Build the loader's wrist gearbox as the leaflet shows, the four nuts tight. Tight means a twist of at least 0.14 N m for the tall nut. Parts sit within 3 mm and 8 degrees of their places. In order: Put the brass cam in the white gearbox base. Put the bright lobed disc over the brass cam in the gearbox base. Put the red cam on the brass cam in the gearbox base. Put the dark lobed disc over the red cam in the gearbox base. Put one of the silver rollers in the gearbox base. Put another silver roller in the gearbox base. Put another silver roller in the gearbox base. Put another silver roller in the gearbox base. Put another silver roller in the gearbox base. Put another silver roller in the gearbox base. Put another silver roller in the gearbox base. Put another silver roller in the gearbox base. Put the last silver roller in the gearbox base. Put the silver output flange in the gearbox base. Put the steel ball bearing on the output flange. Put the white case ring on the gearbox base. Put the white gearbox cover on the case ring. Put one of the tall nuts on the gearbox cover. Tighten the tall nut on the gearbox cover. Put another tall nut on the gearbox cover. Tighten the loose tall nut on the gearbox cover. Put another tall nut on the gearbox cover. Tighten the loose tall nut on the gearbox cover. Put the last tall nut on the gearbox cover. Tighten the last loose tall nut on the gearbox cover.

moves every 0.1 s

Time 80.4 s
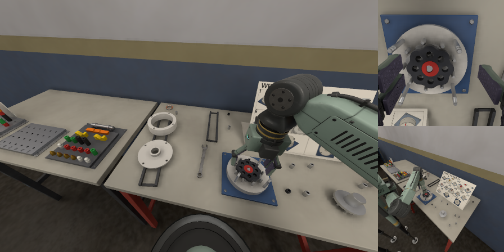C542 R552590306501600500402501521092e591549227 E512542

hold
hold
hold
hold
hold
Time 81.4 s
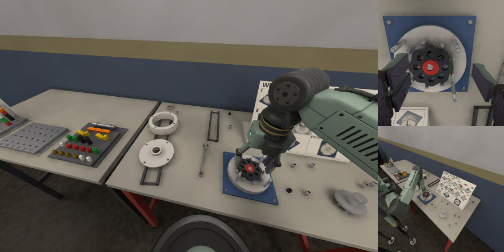C542 R554587306500600500403500523074e589548226 E512542

R530495508500510500460e498498496
R542498512500514500460e498497497
R551499514500517500466e499498499
R556501514500518500500e501500502
R559507514500519499500e502502505
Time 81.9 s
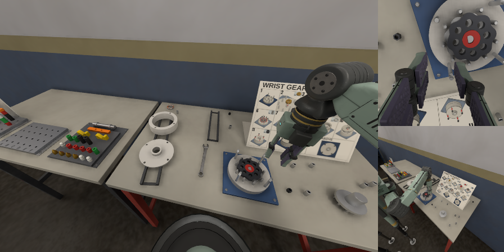C542 R578587312499600500412500548029e589548225 E512542

R561515515500519499500e504506507
R560526515500519499500e506511509
R559535515501518499500e508516512
R551537512501516499500e508518511
R538532508501512499500e506516508
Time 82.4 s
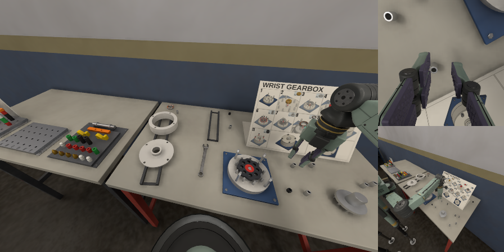C542 R606601319499600500431499572027e592554231 E512542

R523522505500508498500
R512513503
R504505502
hold
R499501500500501500500
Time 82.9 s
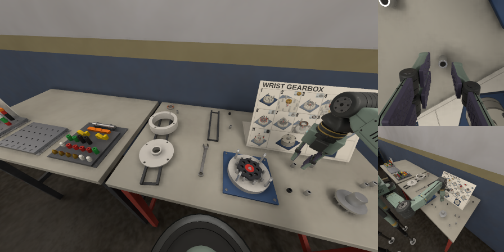C542 R611606320500600500434500575027e593557232 E512542

R499500500
hold
R500500500
R501504502
R501508504
R500513504
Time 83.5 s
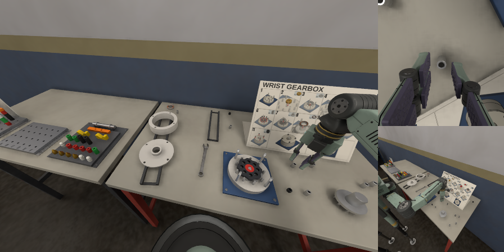C542 R611608321500600499435500576027e594558233 E512542

R500514503
R500511501
R501507501
R501503500
hold
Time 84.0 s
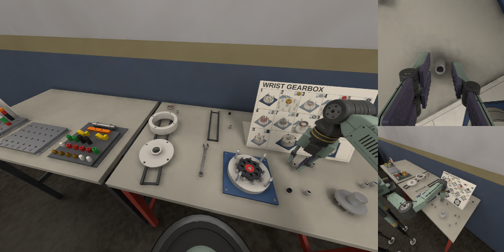C542 R611612322500600499435500576027e594561234 E512542

hold
R500500500501500500473
hold
hold
hold
hold
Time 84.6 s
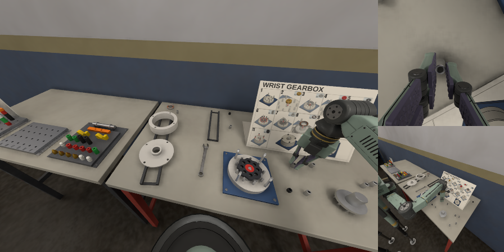C542 R611612322500600500435500576012e594561233 E512542

hold
hold
R500498500
R499494499e499494500
R496484499500501500500e498489501
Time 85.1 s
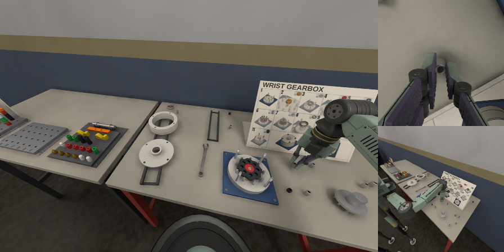C542 R611611322500600500435500576011e594560233 E512542

R491475500500503500500e496483500
R479468501500508500500
R465465502500513500500
R449464502499519500500e491472501
R439466503499524501500e489468502
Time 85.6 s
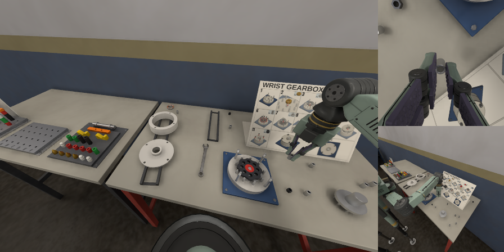C542 R597596322501600500450500586011e591550233 E512542

R435474504500526501500e489470504
R436484504500526501500e496486509
R438497502500524501500e500496511
R442508502500522501500e505507515
R454518502500517501500e505509515
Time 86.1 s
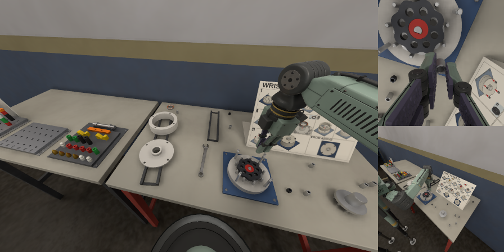C542 R566590323501600500491500600011e589542237 E512542

R469524503500512502500e504508512
R484521503500507502500
R493513501
R498505500
hold
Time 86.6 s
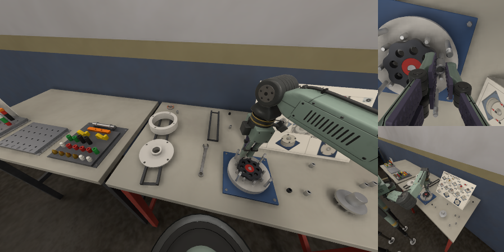C542 R557598324500600500503500600011e590545240 E512542

hold
R500501500
R500502501501500499500
R499504501503500499500
R499505501
R500506501
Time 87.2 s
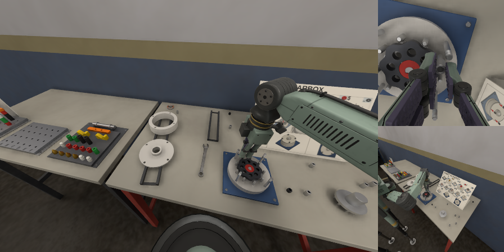C542 R557599325501600503503497600011e591546239 E512542

R500506500
R500506500
R500506501
R500506501
R500506501
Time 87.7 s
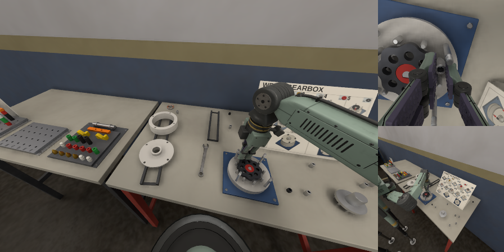C542 R557602325500600502503498600011e591547240 E512542

R500505501
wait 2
R500500500500500500500
hold
R500501500500500500514
R500500500500500500507
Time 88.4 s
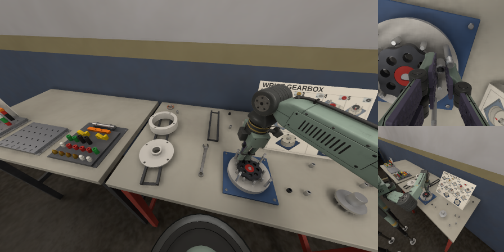C542 R556604325501600502502498600011e592548240 E512542

hold
hold
hold
R501496500e498494499
R502489499
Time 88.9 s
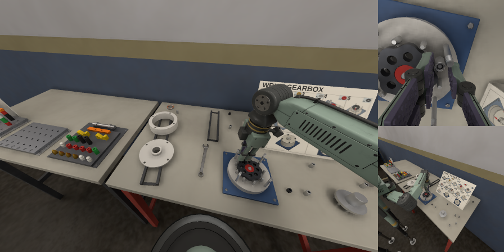C542 R557603325501600502503498600018e591547240 E512542

R509478493
R518472487
R534478477499500500500e496502470
R548488470e495508461
R556497465e495514458
